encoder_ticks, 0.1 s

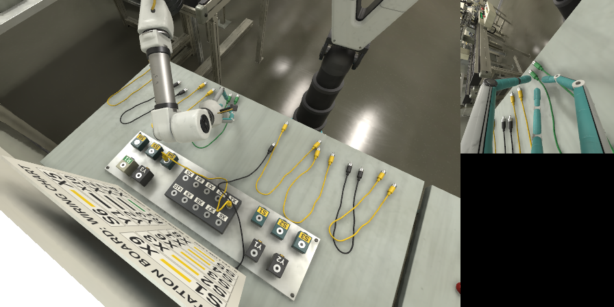R joints 81 51 -112 84 -72 107 -156, 308 -311 39, -78 -11 -62, 61 9 -78, 25, tips 0 -22 199, 15 9 200, -15 9 199. Torso joints 407. Base. Camera 772 -46 688, -40 -22 -89, -45 89 -2
2970,2628,779,3000,1230,3271,278,25,0,-22,199,15,9,200,-15,9,199,407,0,0,2048

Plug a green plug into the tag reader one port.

2975,2665,761,3063,1233,3247,307,26,0,-22,199,15,9,200,-15,9,199,406,0,0,2048
